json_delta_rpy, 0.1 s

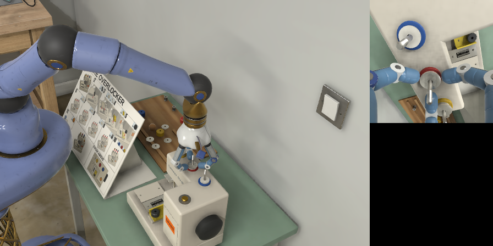R 356 -425 220, 0 0 -100, -44 90 0, 33, tips 0 -26 133, 21 12 133, -21 12 133. Base. Camera -288 -1024 1037, 57 56 -61, 72 -69 4

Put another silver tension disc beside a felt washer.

{"arm": {"grip": 0.25}}
